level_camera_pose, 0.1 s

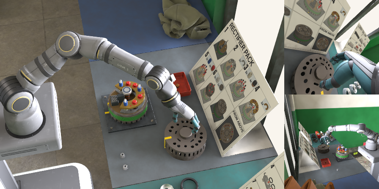R 124 1168 851, -1 100 0, 84 1 -54, 61, tips 12 3 104, 20 76 105, 6 76 105. Base. Camera 1279, -2 76 65, 100 2 0
R531792463499600500584501446061t500500500i500500500m500500500 B500500500

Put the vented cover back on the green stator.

R533797461500600500585500447061
